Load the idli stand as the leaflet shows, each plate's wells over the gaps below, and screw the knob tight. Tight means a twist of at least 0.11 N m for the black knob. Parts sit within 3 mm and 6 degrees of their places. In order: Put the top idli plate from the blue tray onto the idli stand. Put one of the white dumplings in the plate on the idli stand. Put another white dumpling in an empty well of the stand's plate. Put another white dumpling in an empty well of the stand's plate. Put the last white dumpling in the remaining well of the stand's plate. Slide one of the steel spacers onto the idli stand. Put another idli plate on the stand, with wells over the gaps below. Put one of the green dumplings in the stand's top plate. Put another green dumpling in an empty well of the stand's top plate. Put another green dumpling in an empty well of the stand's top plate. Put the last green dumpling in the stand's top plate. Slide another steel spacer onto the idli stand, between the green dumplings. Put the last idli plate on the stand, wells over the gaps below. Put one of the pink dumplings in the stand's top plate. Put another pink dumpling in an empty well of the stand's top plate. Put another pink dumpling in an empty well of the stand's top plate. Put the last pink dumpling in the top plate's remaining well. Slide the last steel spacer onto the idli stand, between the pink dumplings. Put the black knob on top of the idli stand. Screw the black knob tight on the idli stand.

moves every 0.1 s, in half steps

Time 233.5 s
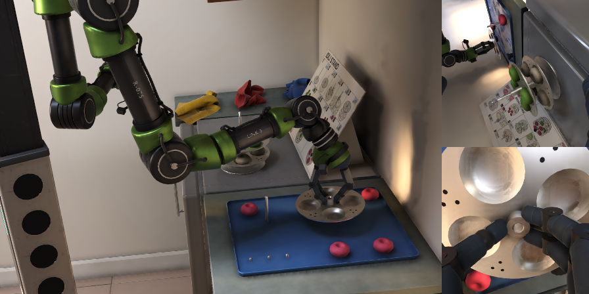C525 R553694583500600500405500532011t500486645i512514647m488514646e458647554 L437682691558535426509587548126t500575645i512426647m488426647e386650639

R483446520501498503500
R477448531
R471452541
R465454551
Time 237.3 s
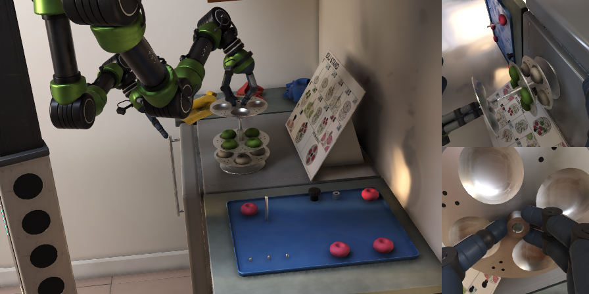C525 R500661673496600500404496529011t500485645i512514646m488514646e457630600 L437682691558535426509587548126t500575645i512426647m488426647e386650639

R501504498
R501506498
R499508497500502500500
R499510497
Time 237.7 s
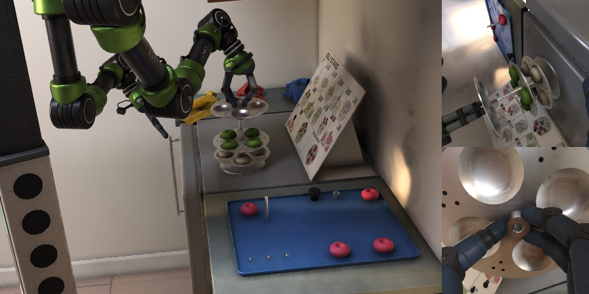C525 R500663673496600500405497530011t500485645i512514646m488514646e457630600 L437682691558535426509587548126t500575645i512426647m488426647e386650639

R499512497
R499514497
R499514497
R499514497
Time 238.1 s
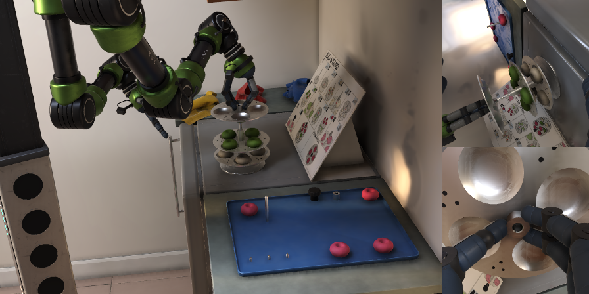C525 R500665673496600500405496530011t500485645i512514646m488514646e457630600 L437682691558535426509587548126t500575645i512426647m488426647e386650639

R499512497
R499512497
R499514497
R499514497
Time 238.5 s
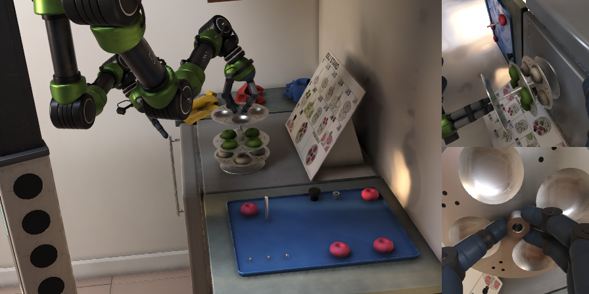C525 R501668673496600500405496530011t500485645i512514646m488514646e457630599 L437682691558535426509587548126t500575645i512426647m488426647e386650639

R499514497
R498512496
R498512496
R499514497
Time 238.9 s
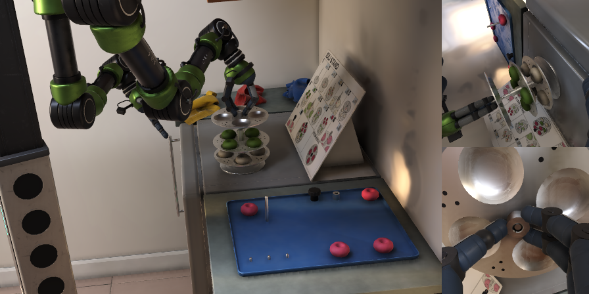C525 R500670673496600500405496530011t500485645i512514646m488514646e456631599 L437682691558535426509587548126t500575645i512426647m488426647e386650639

R499514497
R499514497
R499514497
R499514497
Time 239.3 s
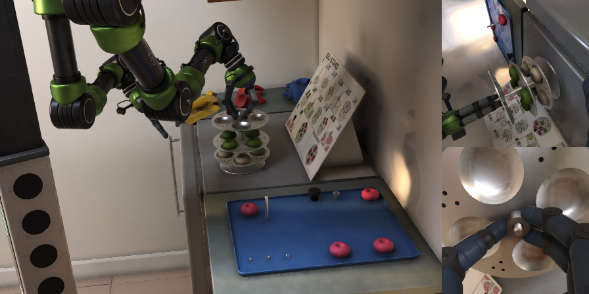C525 R500673673496600500405496530011t500485645i512514646m488514646e456631598 L437682691558535426509587548126t500575645i512426647m488426647e386650639

R499514497
R499514497
R499514497
R499514497
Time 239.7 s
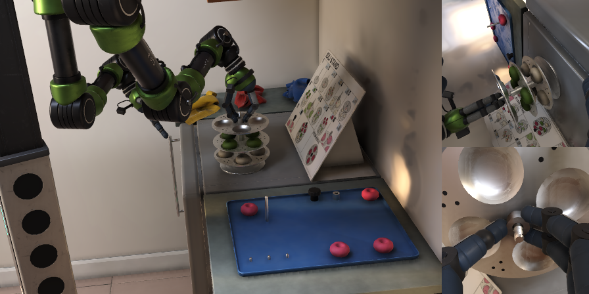C525 R501675673496600500405496530011t500485645i512514646m488514646e456631598 L437682691558535426509587548126t500575645i512426647m488426647e386650639

R498512496
R498510496
R498508496
hold
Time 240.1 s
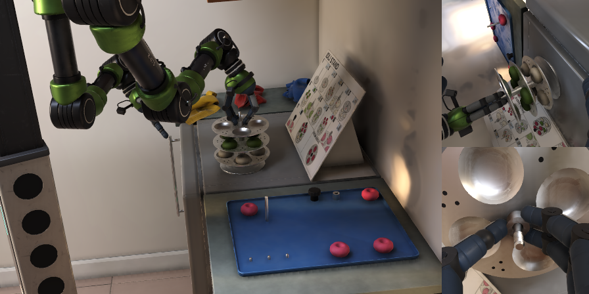C525 R500677673496600500405496530011t500485645i512514646m488514646e456632598 L437682691558535426509587548126t500575645i512426647m488426647e386650639

R499504497
R499504497
R499504497
R499504497
hold
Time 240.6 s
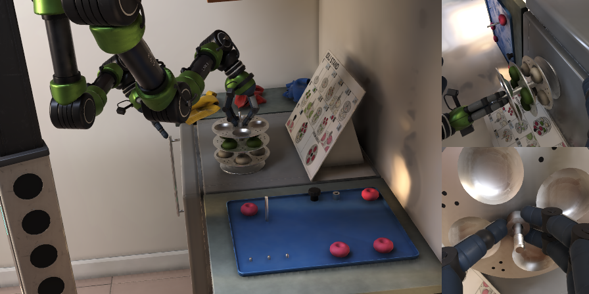C525 R500678673496600500405496530011t500485645i512513646m488513646e456632598 L437682691558535426509587548126t500575645i512426647m488426647e386650639

R499498497
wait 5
Rt500504499i500494498m500496499
Rt500501500i500498500m500499500
Rt500499500i500501500m500501500
Rt500498500i500502500m500502500
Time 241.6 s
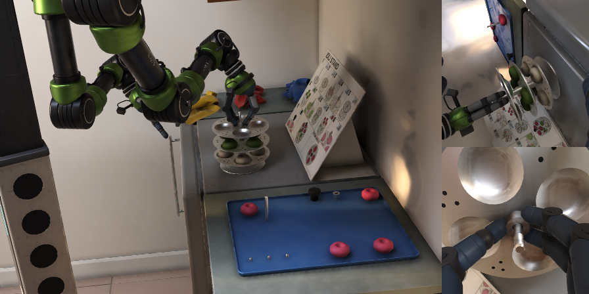C525 R500678673496600500405496530013t500484645i512514647m488514646e456632598 L437682691558535426509587548126t500575645i512426647m488426647e386650639

Rt500497500i500503500m500504500
Rt500496500i500504500m500505500
Rt500491500i500511500m500510500
Ri500509500m500508500
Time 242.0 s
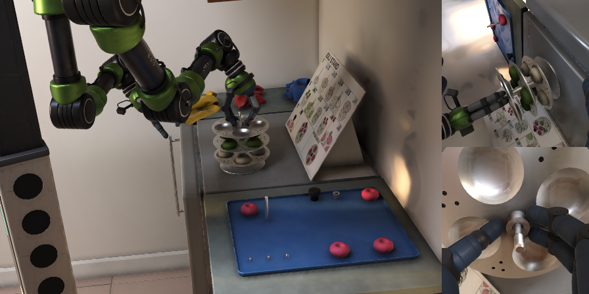C525 R500678673496600500405496530026t500478645i512521647m488521646e456632598 L437682691558535426509587548126t500575645i512426647m488426647e386650639

Ri500506500
hold
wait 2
R499492495t500498500i500502500m500502500
R496482491t500496500i500504500m500504500
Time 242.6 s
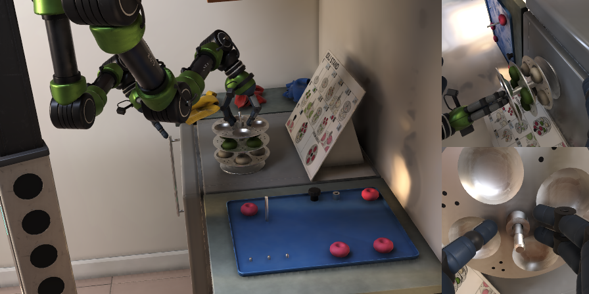C525 R500678673496600500405496530034t500474645i512525647m488525646e456632598 L437682691558535426509587548126t500575645i512426647m488426647e386650639

R494472483t500495500i500505500m500505500
R492466474
R489468461t500495500i500505500m500505500
R483474446
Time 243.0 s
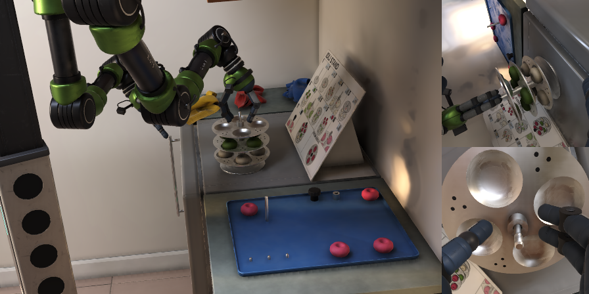C525 R499673670496600501405496530044t500469645i512530647m488530647e455633595 L437682691558535426509587548126t500575645i512426647m488426647e386650639

R478482427t500495500i500505500m500505500
R476486411500498500500i500504500
R478492396498494499500t500497500i500504500m500503500
R486498387499490497500t500498500m500502500
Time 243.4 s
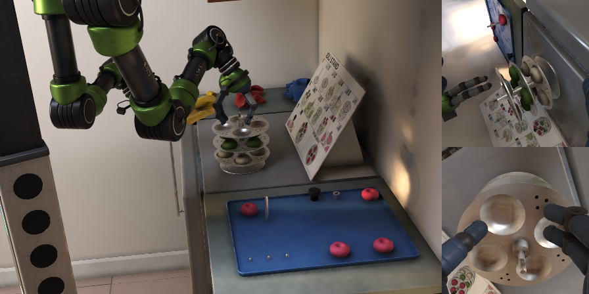C525 R496671658497600501404497529053t500464645i512534647m488534646e452640585 L437682691558535426509587548126t500575645i512426647m488426647e386650639

R494506378499484497500
R501510373500482496500
R506516369499480497500
R510522366498480496500
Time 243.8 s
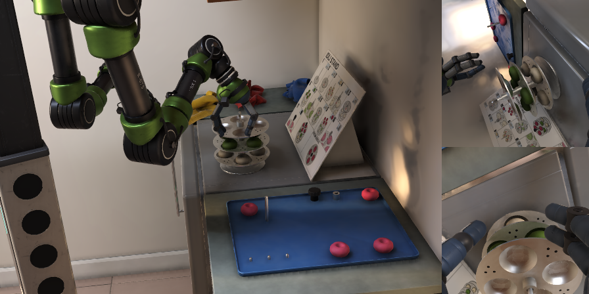C525 R496672639499600501402498520055t500463645i512536647m488535646e447646568 L437682691558535426509587548126t500575645i512426647m488426647e386650639

R513530366499480497500
R518536369499480497500
R521540371498480499500
R522542373498480499500
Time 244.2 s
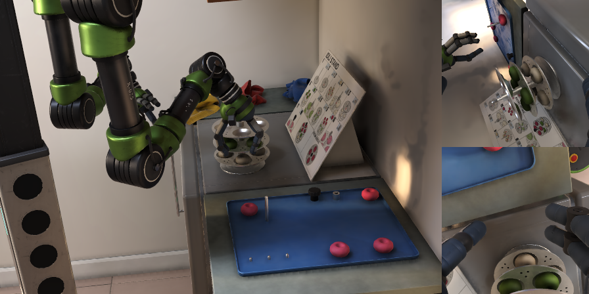C525 R499677619499600500400499509055t500463645i512536647m488535646e440650550 L437682691558535426509587548126t500575645i512426647m488426647e386650639

R520548384500482500500
R516554398501486498500
R512560421501490498500
R509566445
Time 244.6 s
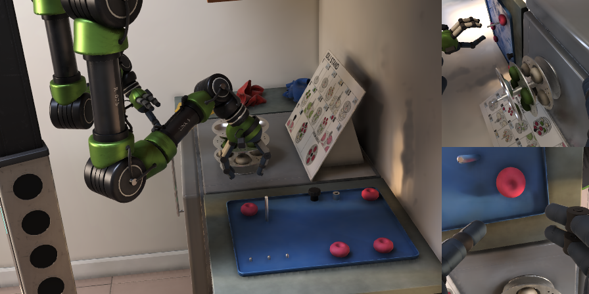C525 R502686603499600500400499501055t500463645i512536647m488535646e431649538 L437682691558535426509587548126t500575645i512426647m488426647e386650639

R505570468500496500500
R501574482
R501568491
R499560495
